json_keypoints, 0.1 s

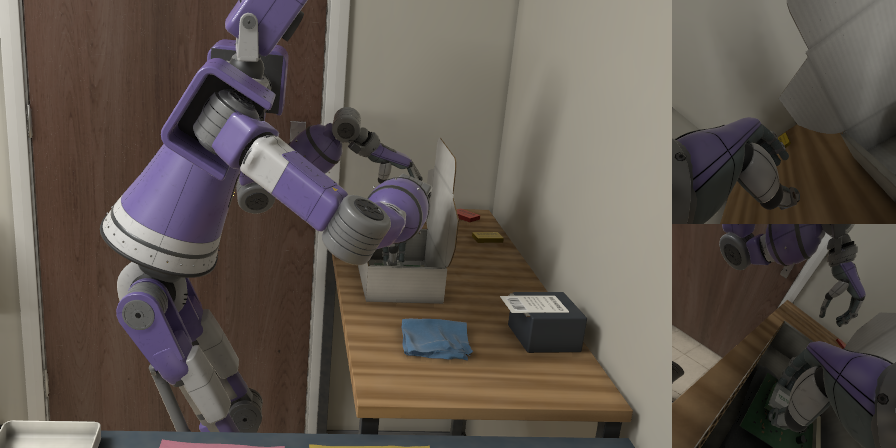R 388 34 50, 1 2 -100, -5 100 2, 31, tips 16 22 124, 21 67 125, 4 68 125, -12 68 121. L 423 283 128, 20 2 -98, -97 -11 -21, 42, tips 15 -19 125, 21 -75 126, 4 -75 125, -13 -76 121. Base. Camera 222 -1705 748, 2 94 -33, 100 0 6
{"right": {"points": [387.6, 30.8, 170.1, 389.5, 8.3, 49.6, 387.2, 58.8, 50.7], "thumb": [16.0, 22.3, 124.4], "index": [21.3, 67.5, 125.5], "middle": [4.5, 68.1, 125.4], "ring": [-12.1, 68.4, 121.4]}, "left": {"points": [398.8, 281.0, 245.2, 393.4, 279.7, 121.4, 453.4, 286.7, 134.1], "thumb": [14.6, -18.6, 124.6], "index": [20.7, -75.4, 125.5], "middle": [3.6, -75.2, 125.4], "ring": [-12.7, -75.6, 121.4]}, "base": [0.0, 0.0, 0.000]}

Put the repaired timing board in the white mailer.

{"right": {"points": [387.6, 30.8, 168.1, 389.2, 15.8, 47.7, 387.6, 51.4, 48.5], "thumb": [16.8, 44.6, 118.5], "index": [21.0, 53.9, 121.7], "middle": [4.7, 61.8, 123.4], "ring": [-11.9, 66.0, 120.8]}, "left": {"points": [398.8, 281.0, 245.1, 393.5, 279.7, 121.4, 453.3, 286.7, 134.0], "thumb": [14.6, -18.8, 124.6]}, "base": [-0.1, 0.1, 0.000]}
